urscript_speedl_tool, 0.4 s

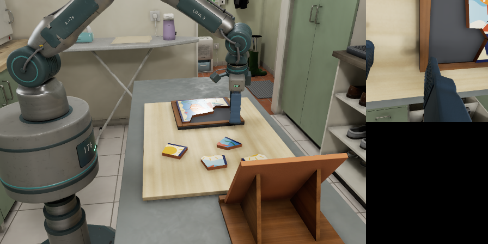R 167 418 956, 3 98 20, 12 -20 97, 74. Base. Camera 1355, -1 44 90, 100 2 0

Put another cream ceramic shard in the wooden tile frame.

speedl(in_tool([-0.124, -0.255, -0.050, 0.01, -0.28, 1.40]), a=5)
rq_move(46)
set_base([0.000, 0.000, 0.000])
